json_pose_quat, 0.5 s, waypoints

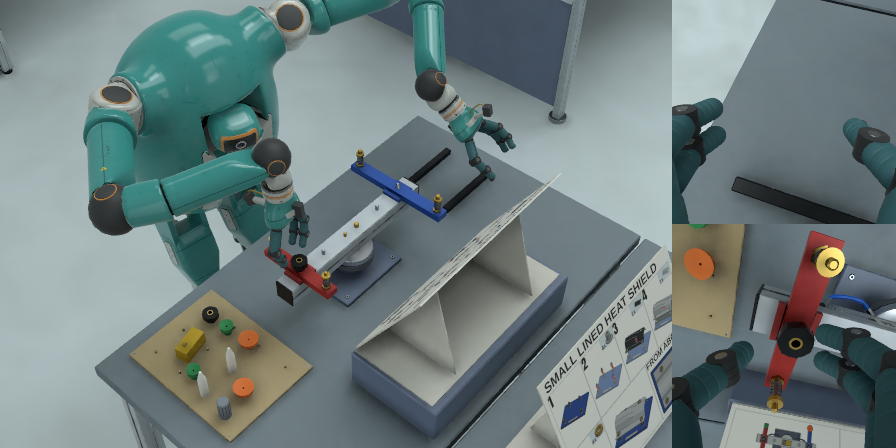R 482 -143 186, 11 1 -99, -40 92 -3, 45, tips 0 -32 145, 12 31 146, -12 31 147. L 541 429 101, 70 26 -67, 34 -94 -1, 90, tips 0 54 146, 12 -53 147, -12 -53 146. Base. Camera 1474 -882 1560, -52 45 -73, 68 74 -3
{"right": {"position": [0.482, -0.143, 0.186], "rotation": [0.056, -0.204, 0.977, -0.006], "gripper": 0.045, "thumb": [0.000, -0.032, 0.145], "index": [0.012, 0.031, 0.146], "middle": [-0.012, 0.031, 0.147]}, "left": {"position": [0.541, 0.429, 0.101], "rotation": [0.076, -0.899, -0.158, -0.400], "gripper": 0.090, "thumb": [0.000, 0.054, 0.146], "index": [0.012, -0.053, 0.147], "middle": [-0.012, -0.053, 0.146]}, "base": [0.000, 0.000, 0.000]}

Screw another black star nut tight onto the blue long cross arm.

{"right": {"position": [0.459, -0.177, 0.203], "rotation": [0.194, -0.441, 0.873, -0.069], "gripper": 0.046}, "left": {"middle": [-0.012, -0.053, 0.147]}}
